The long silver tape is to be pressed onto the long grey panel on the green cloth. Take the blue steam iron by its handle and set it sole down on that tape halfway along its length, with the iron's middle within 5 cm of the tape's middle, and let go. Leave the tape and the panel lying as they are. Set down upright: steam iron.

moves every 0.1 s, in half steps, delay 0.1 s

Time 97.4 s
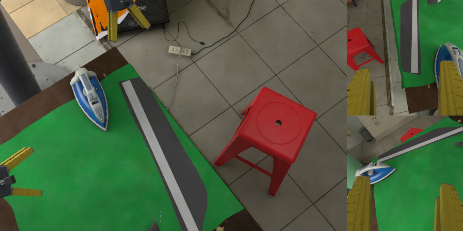C569 R406887352571555543520543412110e281838341 L476896484532567433416487448110e453862610

hold
L491500495502500501500
L479502487506502502500
L461502476512504502500
L445504467520508504500
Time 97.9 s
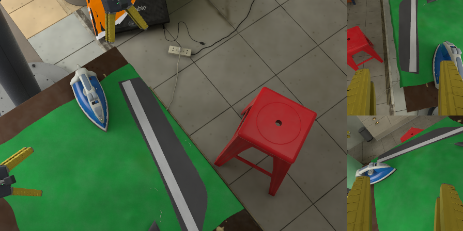C569 R406887352571555543520543412110e281838341 L474896482531569434415488448110e453864608

L435506460527510506500
L430506456532510505500
L426506455532510505500
L420506453534512506500e547530357
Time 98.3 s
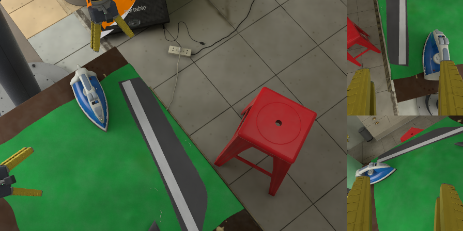C569 R407887352571555543520543412110e281838341 L460897474525581446412495452110e461871590

L419508449527510506500
L417512444518506503500
L421518443
L429524443e481542403
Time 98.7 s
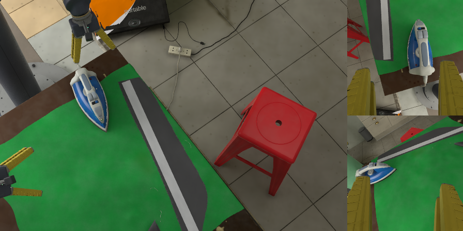C569 R406887352571555543520543412110e281838341 L441900462520589459410500457110e467879557

L448532451
L471536464
L489526480
L497512491
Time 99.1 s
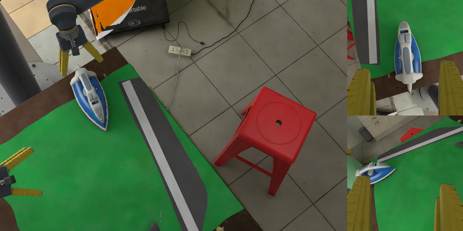C569 R407887352571555543520543412110e281838341 L434906454520589459410500457110e463885547

hold
hold
L502502501500500500460
L504516493500500500460
L509532484500500500460
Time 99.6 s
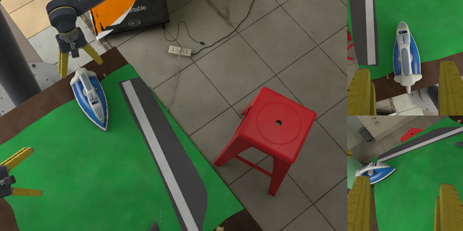C569 R406887352571555543520543412110e281838341 L433907454520589459410500457110e462887547

L512550474
L515562469498500499460e470528504
L514568467498500499466e468530503
L516566467e475524499
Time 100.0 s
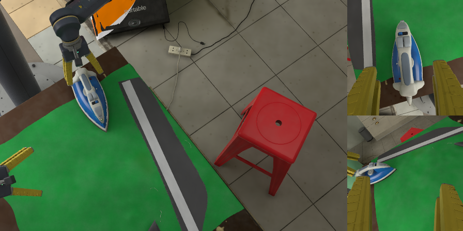C569 R406887352571555543520543412110e281838341 L436916449519589459410500457087e458891548

L512556474e482516499
L510540482e488510498
L505522491e494506500
Le498502499
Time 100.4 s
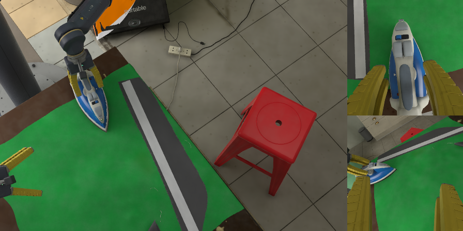C569 R406887352571555543520543412110e281838341 L438928443520589459410500457066e454894547

hold
L498500499500500500460
L500500500500500500460
L500500500500500500460
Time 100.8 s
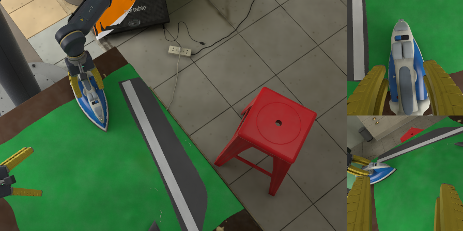C569 R406887352571555543520543412110e281838341 L438929443520589459410500457066e453894547

hold
L500500500500500500460
L500500500500500500460
L500500500500500500461
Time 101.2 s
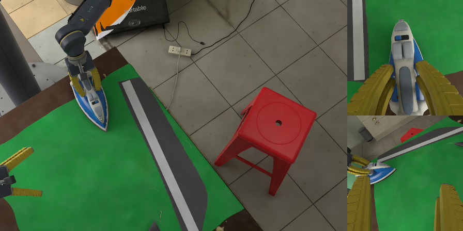C569 R406887352571555543520543412110e281838341 L439929443520589459410500457035e454894547

L500500500
L500500500
L501492498
L502480499
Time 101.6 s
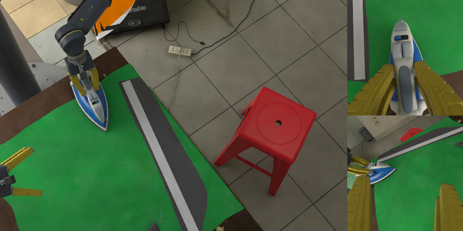C569 R406887352571555543520543412110e281838341 L438928443520589459410500457032e454894547

L504460495
L506444493
L510444488
L514446489e519484479
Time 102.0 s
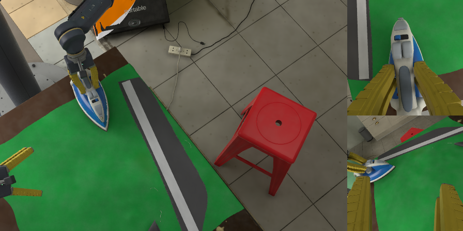C569 R406887352571555543520543412110e281838341 L439920442519589460410500457031e457891543

L511462493e510490488
Le503496497
hold
hold
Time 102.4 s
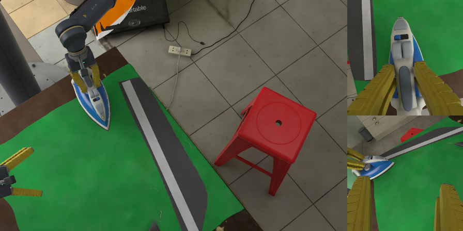C569 R407887352571555543520543412110e281838341 L441916441519589460410500457031e459890542

L515490486
L534486470
L554484453
L562484445500500500500
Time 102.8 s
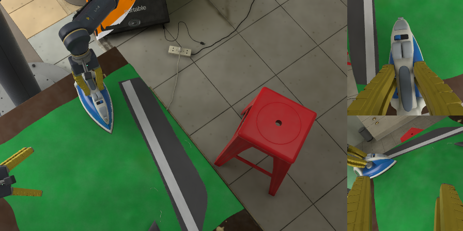C569 R407887352571555543520543412110e281838341 L445915437519589460410500457031e460889539

L570482440
L574482441e515478456
L572484440499500498500
L570488440
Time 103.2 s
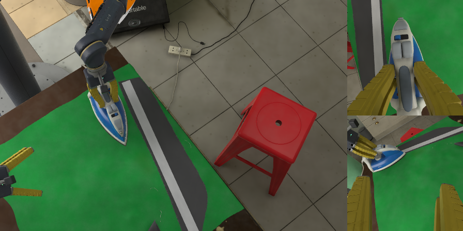C569 R407887352571555543520543412110e281838341 L462914423519590461410500457031e465882528

L573490436499500498500
L573494438
L570494440499500498500e501480446
L570494440
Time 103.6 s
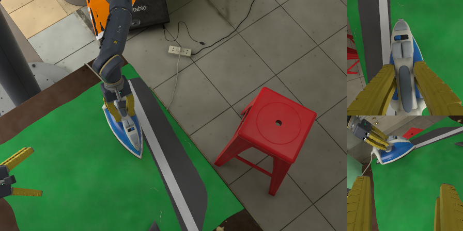C569 R407887352571555543520543412110e281838341 L475913411519590461410500457031e466878519

L573494438
L575494439499500498500
L571494438
L571494438
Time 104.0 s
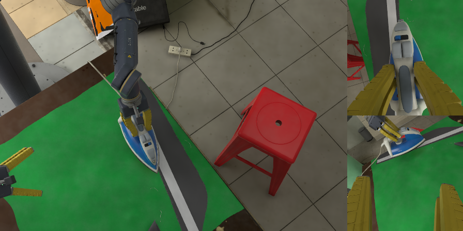C569 R407887352571555543520543412110e281838341 L492914396519591462410501457031e466870503

L570496440
L565502444
L549512456
L531520472
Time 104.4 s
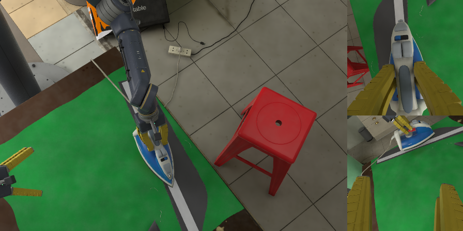C569 R407887352571555543520543412110e281838341 L505916384518591462410501457031e463861487

L515514490
L505500497
hold
hold
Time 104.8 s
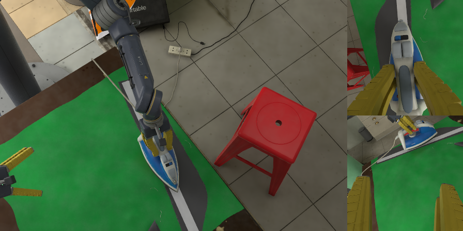C569 R407887352571555543520543412110e281838341 L507918383519590462410501457031e462860485

L500508500495500496500
L500522500491502495500
L499534502491502495500
L500536500490500497500
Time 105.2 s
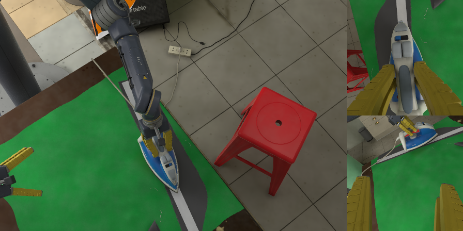C569 R407887352571555543520543412110e281838341 L507922383521589459409501458031e462863486

L500528500
L499520502
L499506502499502498500
hold
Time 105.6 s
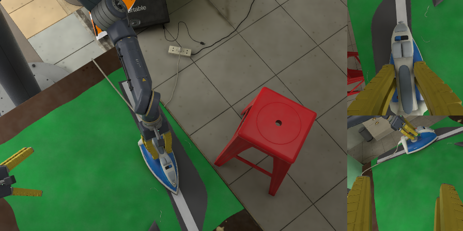C569 R406887352571555543520543412110e281838341 L507928383522587456409501458031e460866487

hold
L500504500500500500535
hold
hold
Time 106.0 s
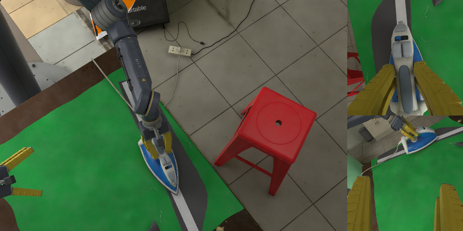C569 R406887353571555543520543412110e281838341 L507928383522587456409501458031e460866487

hold
hold
hold
hold
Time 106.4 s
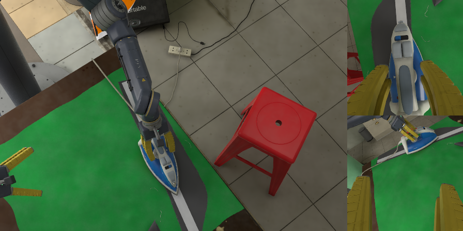C569 R406887352571555543520543412110e281838341 L507928383522587456409501458067e460866487

hold
L499496502500500500540
L495482509500500500540
L490464518500500500540
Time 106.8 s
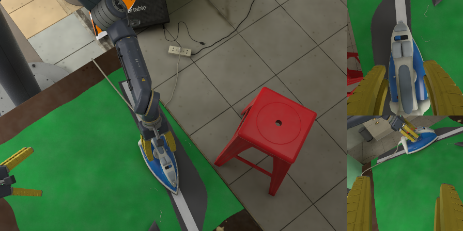C569 R406887352571555543520543412110e281838341 L507928383522587456409501458066e460866488

L487444530502500501540
L483428537501500502534
L480418540503500503500
L480420540505500504500
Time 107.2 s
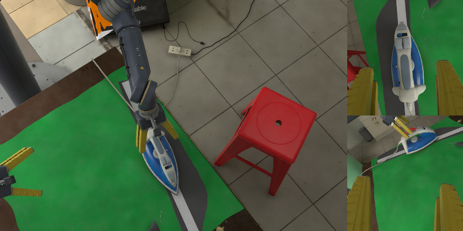C569 R406887352571555543520543412110e281838341 L503915389522587456409501458108e465867496

L484434533
L488452526504500501500
L492476514
hold
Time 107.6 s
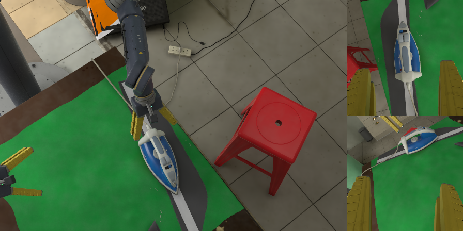C569 R406887352571555543520543412110e281838341 L500902396521588458410502457110e471864504

L500500500501500502500
hold
hold
hold
